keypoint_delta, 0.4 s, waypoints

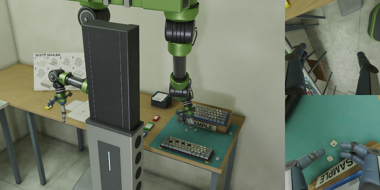R 281 1096 1653, 0 100 0, -40 0 92, 33, tips 0 -26 129, 12 24 130, -12 25 130. L -516 957 1604, -33 93 14, 67 33 -67, 126, tips 0 75 145, 12 -74 147, -12 -74 147. Base. Camera 1933, 0 47 89, 100 0 0

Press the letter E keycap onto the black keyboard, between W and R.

R500532501496500505503500494t500505500i500496500m500496500 L500500500 B500500500
